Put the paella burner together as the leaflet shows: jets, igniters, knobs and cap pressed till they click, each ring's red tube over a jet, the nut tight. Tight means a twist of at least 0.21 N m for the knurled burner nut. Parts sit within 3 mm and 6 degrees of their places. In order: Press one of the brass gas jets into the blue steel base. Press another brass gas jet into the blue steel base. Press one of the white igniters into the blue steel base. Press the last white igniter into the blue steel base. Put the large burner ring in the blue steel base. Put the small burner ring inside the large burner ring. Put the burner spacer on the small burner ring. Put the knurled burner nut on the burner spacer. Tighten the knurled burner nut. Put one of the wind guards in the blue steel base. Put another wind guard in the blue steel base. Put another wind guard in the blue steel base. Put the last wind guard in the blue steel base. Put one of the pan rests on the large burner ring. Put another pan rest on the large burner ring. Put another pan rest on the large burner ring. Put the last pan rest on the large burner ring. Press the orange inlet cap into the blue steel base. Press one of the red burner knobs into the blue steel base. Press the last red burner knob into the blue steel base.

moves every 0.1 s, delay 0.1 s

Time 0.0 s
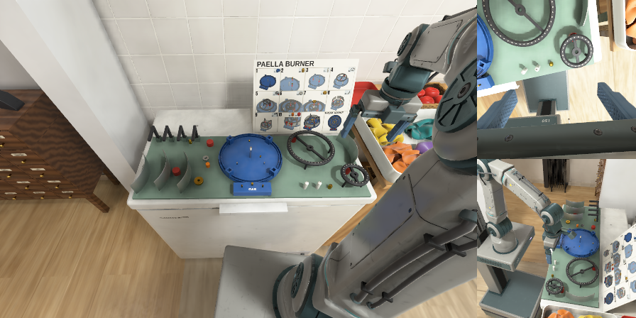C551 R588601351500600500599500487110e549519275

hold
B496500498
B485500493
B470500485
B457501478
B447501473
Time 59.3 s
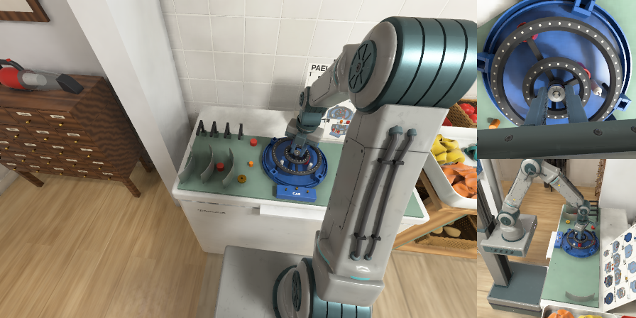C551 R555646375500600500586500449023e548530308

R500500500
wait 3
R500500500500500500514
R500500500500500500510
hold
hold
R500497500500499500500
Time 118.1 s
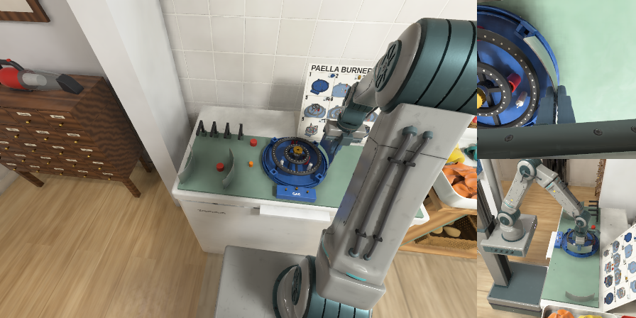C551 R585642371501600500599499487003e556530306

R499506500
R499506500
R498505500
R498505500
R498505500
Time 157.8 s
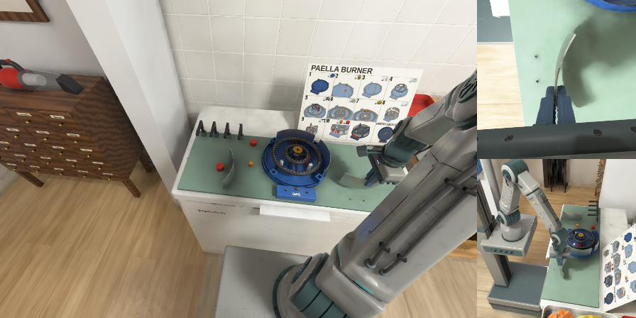C551 R608645342500600501505499600003e569526290

R457463502500502500500
R446475502500502500500
R441488502500502500500
R438496502500502501500
R438499503500502501500
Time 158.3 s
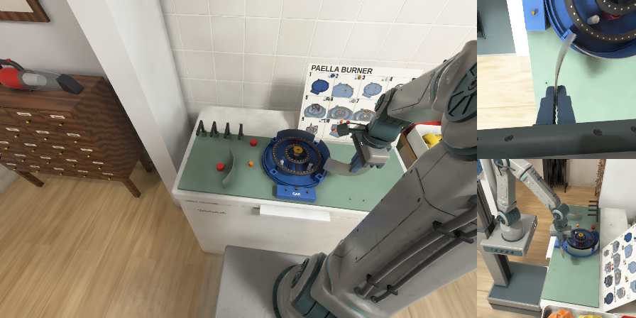C551 R585628343501600501509499600003e552520277

R439502502500502501500
R445512502500502500500
R454521502500502500500
R472527501
R488528500
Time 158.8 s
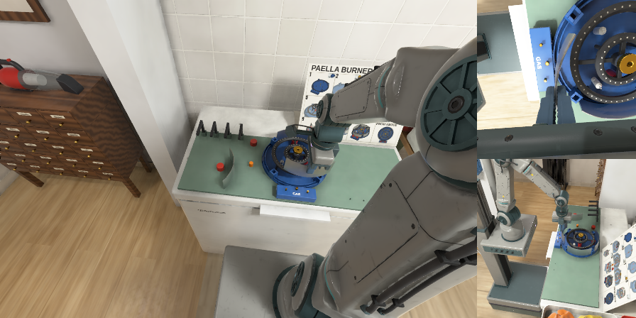C551 R554632345501600501513499599003e546519276

R498517500500500501500
R500506500
hold
hold
hold
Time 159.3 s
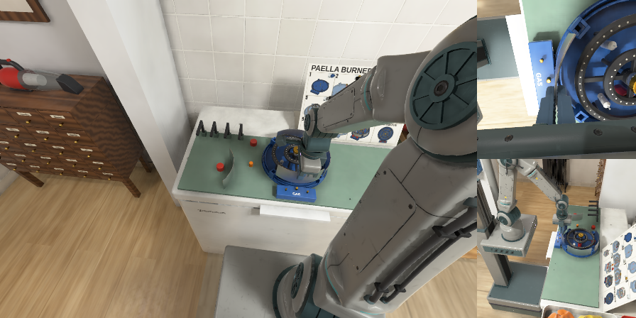C551 R551640345500600501513499599003e547520281

R501502501
R501504501
R500505500
R500505500
R500506500
R500506500
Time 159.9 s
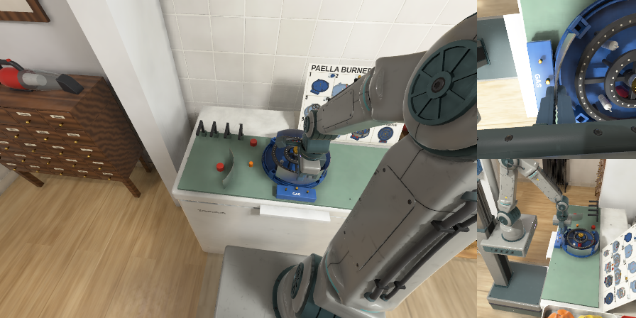C551 R551643345500600501513499599003e549521284

R500505501
R500505501
R500505502
R500505501
R500505501
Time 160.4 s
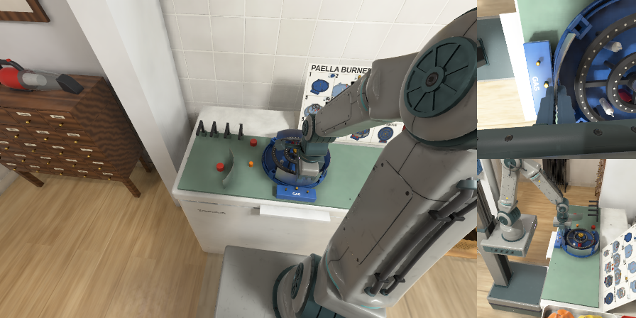C551 R551646346500600501513499599003e550522287

R500505500
R500505500
R500506500
R500506500
R500505500
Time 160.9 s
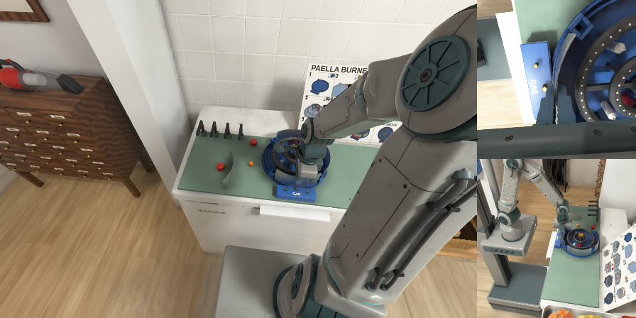C551 R551649346500600501513499599003e551522289

R500503500
hold
hold
R500500500
hold
hold
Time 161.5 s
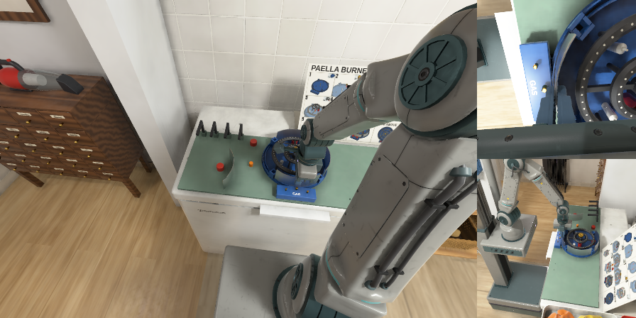C551 R551649346500600501513499599003e551522290

hold
R500500500500500500514
R500500500500500500510
hold
hold
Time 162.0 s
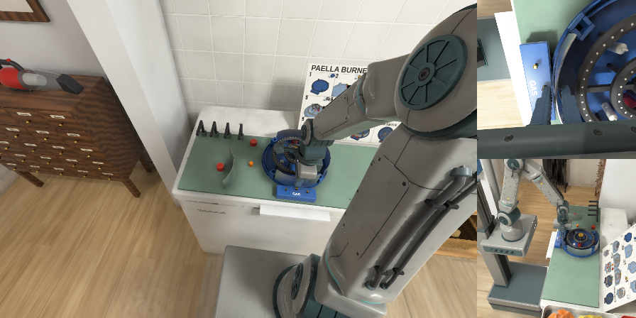C551 R551649346500600501513499599013e551522289

R500496500
R500482500500498500500
R496470502500492500504
R483468508500480500500
R471475514500469500500
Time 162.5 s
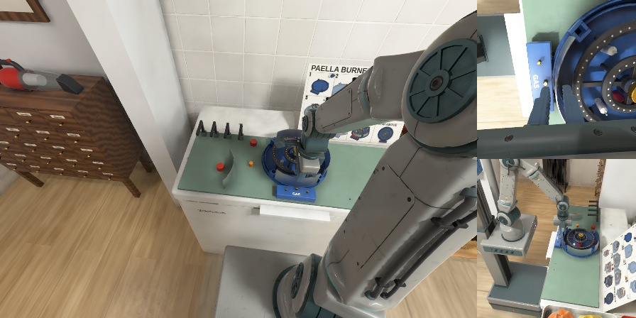C551 R548639348500600501499499600017e547520283

R461487519499465500500
R455497521499465500500
R453501522500465500500
R453501522500465500500
R453501521500465500500
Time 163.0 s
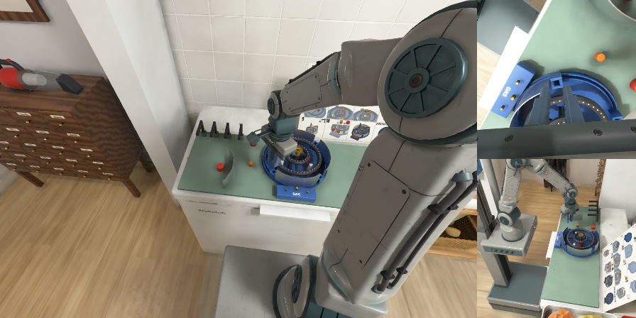C551 R527635357500600500443500582017e546522289

R453502521500465501500
R454502521501466501500
R458501520501468500500
R465501516500474500500
R475501512500481500500
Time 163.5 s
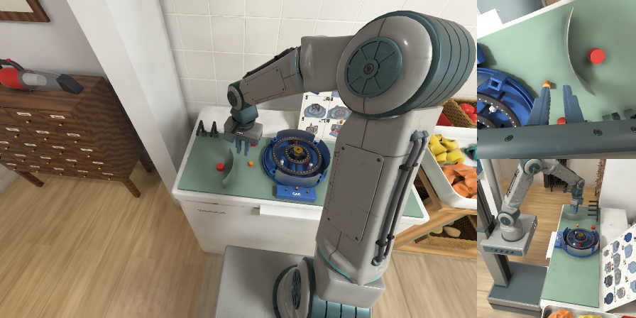C551 R503636369500600500405500532017e544529306

R487500506501490501500
hold
hold
hold
R499505492500499500500
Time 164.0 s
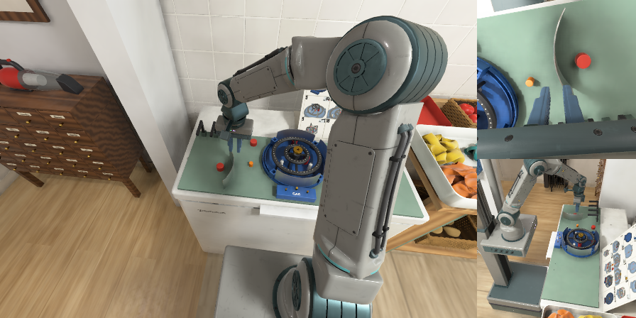C551 R498636371500600501402500520017e543531310

R498510485500497500500
R496511482500496500500
R496512484500496500500
R498516490
R500520496
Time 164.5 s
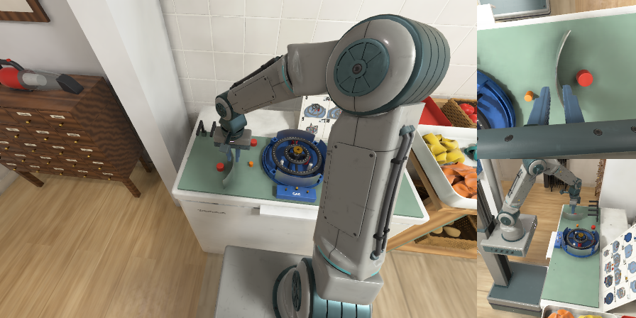C551 R496642364500600501401500514017e542530309

R500522500
R500521500
R500516500
R501509500
R500504500500500500500
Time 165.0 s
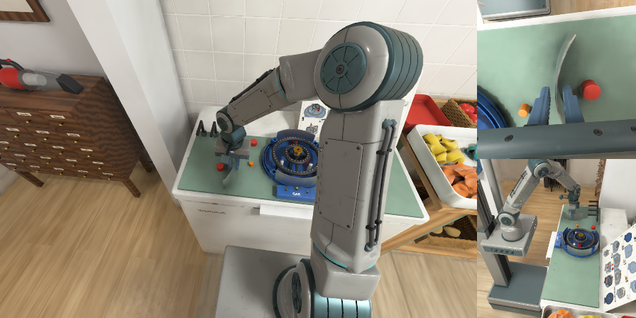C551 R496652363500600500401500515017e541534315

hold
R500500500
R501499500500500500483
hold
R500500500
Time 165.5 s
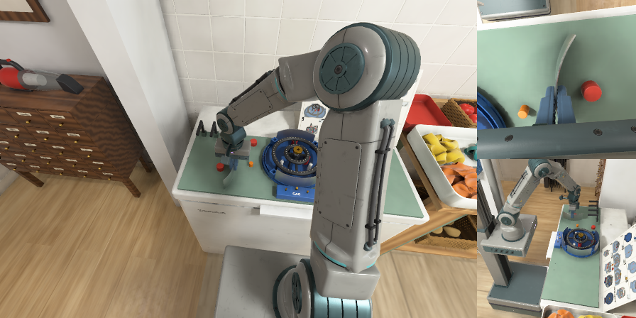C551 R497653363500600500401500514003e541534315

hold
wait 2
R500488500500507500500
R501476501500516500500
R503473501500526500500
R505478502500533500500
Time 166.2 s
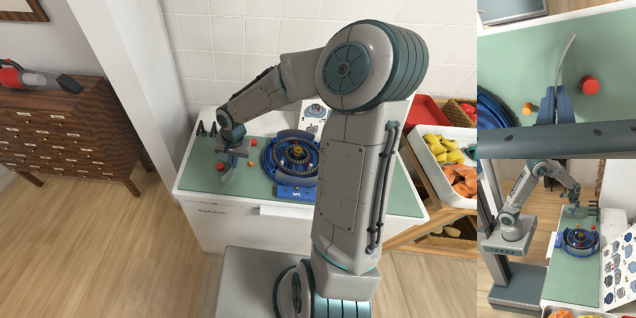C551 R497646363500600500405500530003e540531310

R507480504500536500500
R508480505500537500500
R510481505500537500500
R511483506499537500500
R512484507499537500500
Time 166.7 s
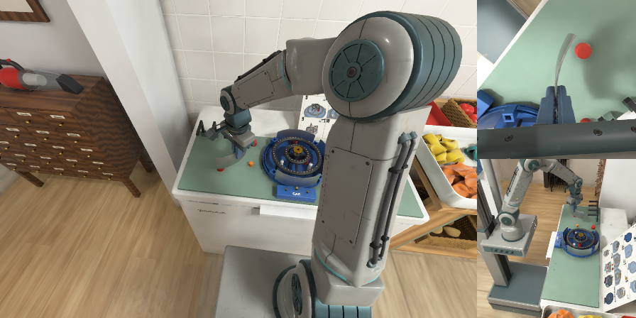C551 R501636365500600501440499580003e539528303

R513484508500537500500
R514484507500537499500
R514485507500536499500
R515489509500536500500
R517492510500537500500
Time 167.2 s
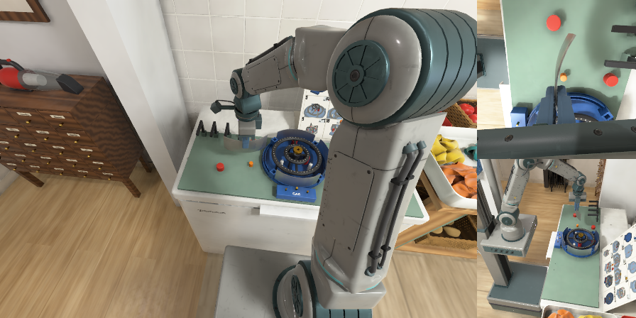C551 R507628369500600500506500600003e538526299

R518496510500537500500
R518501510500537500500
R518505510500537500500
R517507510500537500500
R516510509500537500500
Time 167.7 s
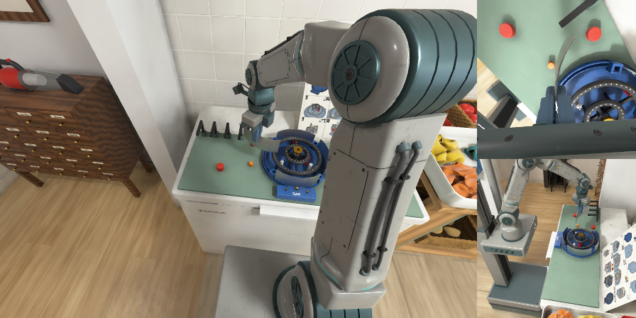C551 R518627375500600500574500568003e538526301

R516512508500537500500
R513515507500537500500
R509517505500536500500
R505520503501532499500
R503519501501526499500
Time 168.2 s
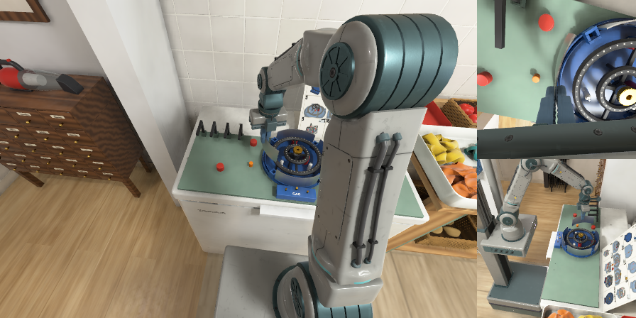C551 R524634379500600500599501511003e537529305

R502512500500515500500
hold
R500500500500501500500
hold
hold
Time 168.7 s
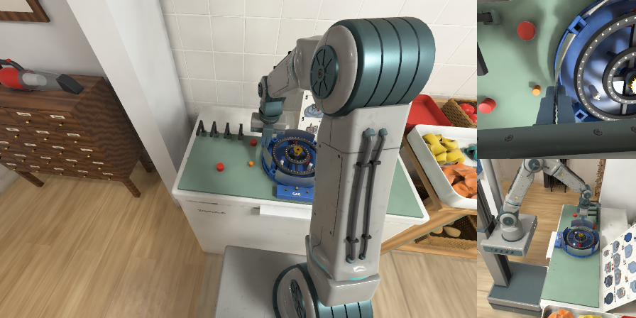C551 R525640379500600500599500486003e536530308

hold
R501502500
R500504500
R500505500
R500506500
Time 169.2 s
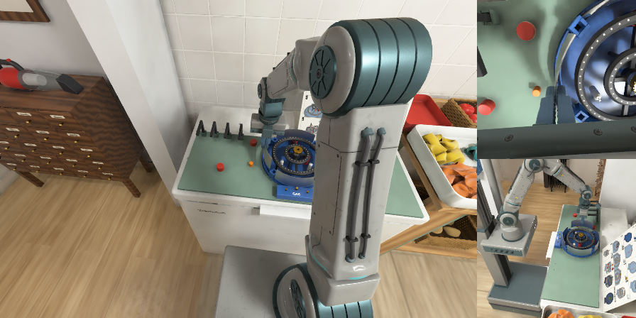C551 R525641379500600500599500486003e536530308

R500506500
R500505500
R501505500
R502505500
R502505500
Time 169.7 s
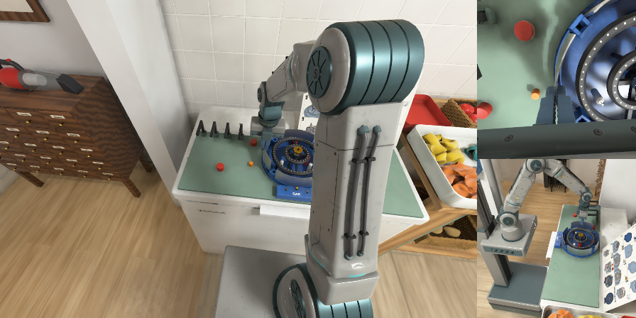C551 R525644379500600500599500486003e536531310

R502505500
R501505500
R501505500
R500505500
R500506500
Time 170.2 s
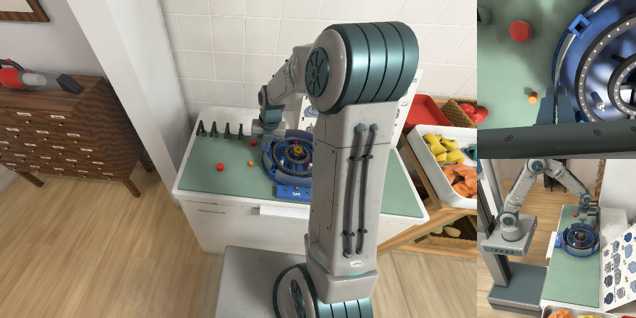C551 R526647379500600500599500486003e536532311

R500506500
R499506500
hold
R500502499
hold
hold
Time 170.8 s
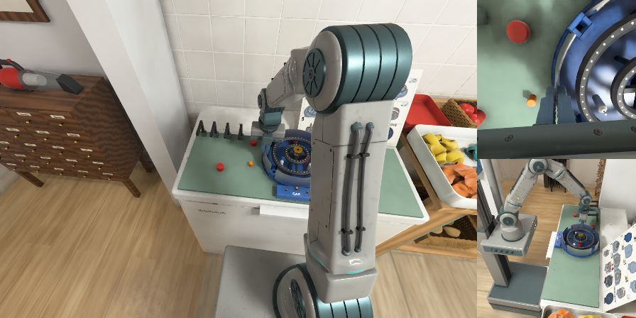C551 R526649379500600500599500486003e535533313

R500500500
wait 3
R500500500500500500514
R500500500500500500510
R500498500
R499484500
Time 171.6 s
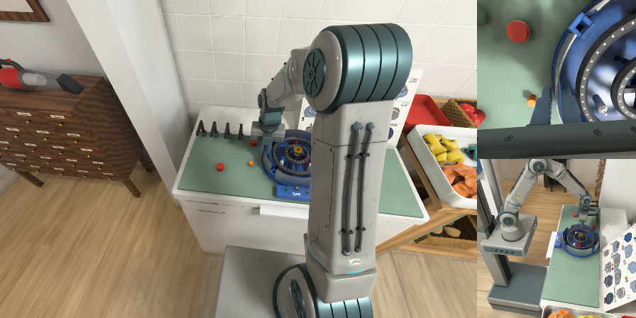C551 R526649379500600500599500486013e535533313

R496469501501500500510
R481465508
R464470517502500500500
R451481523
R445490524502500500500
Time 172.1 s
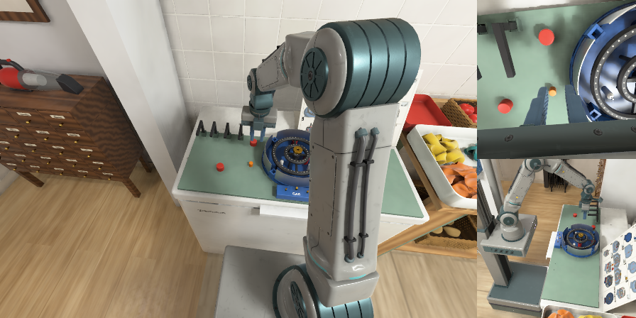C551 R515635384500600502599500486023e533530308

R443496525502500500500
R443498525502500500500
R443498526503500500500
R443498526
R444499525502500500500
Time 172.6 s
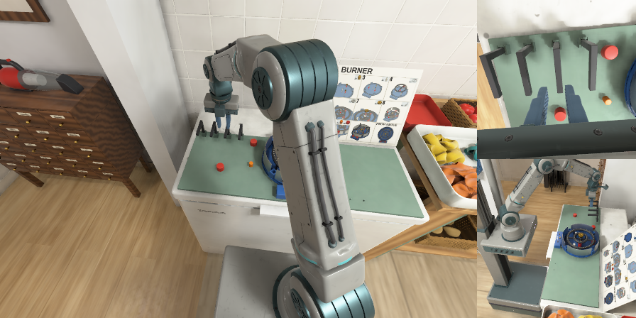C551 R481632399501600506599500486023e516543321

R448500524502499500500
R459502518502499500500
R471505513502500500500
R485504507
R495501502501500501500
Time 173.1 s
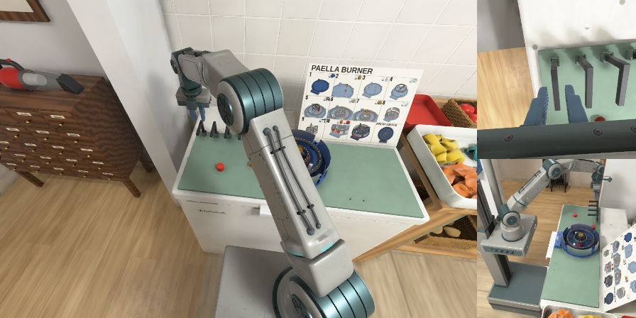C551 R462633408502600508599500486023e505556328

hold
hold
R502506503
R503510506
R504512507500501500500
